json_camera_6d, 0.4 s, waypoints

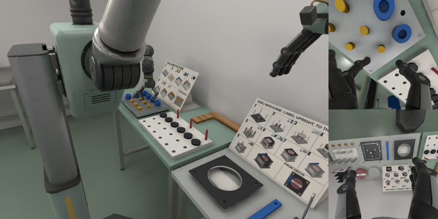R 312 -67 414, -1 90 45, -50 -39 77, 126, tips 0 -75 145, 23 74 147, 0 74 147, -23 74 147. L -104 -72 1351, -1 89 45, 97 13 -23, 59, tips 0 39 145, 23 -102 129, 0 -38 146, -23 -102 129. Base. Camera 622, 1 -89 -45
{"right": {"position": [0.312, -0.067, 0.414], "rotation": [-0.867, 0.216, -0.450, -0.499, -0.390, 0.774], "gripper": 0.126, "thumb": [0.000, -0.075, 0.145], "index": [0.023, 0.074, 0.147], "middle": [0.000, 0.074, 0.147], "ring": [-0.023, 0.074, 0.147]}, "left": {"position": [-0.104, -0.072, 1.351], "rotation": [0.258, -0.433, 0.864, 0.966, 0.126, -0.225], "gripper": 0.059, "thumb": [0.000, 0.039, 0.145], "index": [0.023, -0.102, 0.129], "middle": [0.000, -0.038, 0.146], "ring": [-0.023, -0.102, 0.129]}, "base": [0.000, 0.000, 0.000]}

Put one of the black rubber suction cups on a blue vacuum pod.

{"right": {"position": [0.312, -0.066, 0.413], "rotation": [-0.867, 0.216, -0.449, -0.498, -0.390, 0.774], "gripper": 0.126, "thumb": [0.000, -0.075, 0.145], "index": [0.023, 0.074, 0.147], "middle": [0.000, 0.074, 0.147], "ring": [-0.023, 0.074, 0.147]}, "left": {"position": [-0.012, -0.010, 1.285], "rotation": [0.259, -0.431, 0.864, 0.966, 0.124, -0.227], "gripper": 0.060, "thumb": [0.000, 0.039, 0.145], "index": [0.023, -0.102, 0.129], "middle": [0.000, -0.038, 0.146], "ring": [-0.023, -0.103, 0.129]}, "base": [0.000, 0.000, 0.000]}
